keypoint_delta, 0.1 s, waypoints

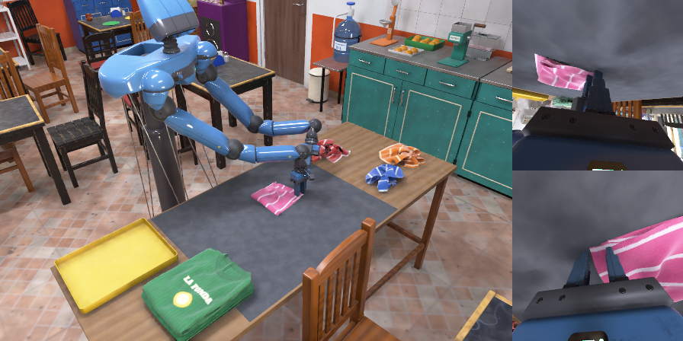R 177 1167 1533, -2 100 -6, -77 -5 -64, 31. L 219 1096 1636, -22 77 -60, 94 0 -34, 0. Base. Camera 1981, -2 56 83, 100 3 0

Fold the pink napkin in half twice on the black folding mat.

R499503499494500495507501505 L500500500501501500501501500 B500500500
